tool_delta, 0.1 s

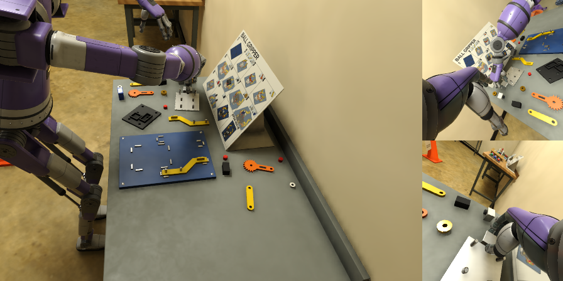R -32 712 1036, 0 100 0, -5 0 100, 24, tips 15 29 124, 24 67 126, 6 68 125, -10 41 57. L -184 517 1120, 0 100 0, -92 0 39, 96, tips 15 12 123, 21 -106 124, 4 -106 125, -13 -107 122. Base. Camera 1575, 7 70 71, 100 -10 0

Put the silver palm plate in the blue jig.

R500500493500500500485t503532487i498482495m500486494r500501498 L500500500 B500500500
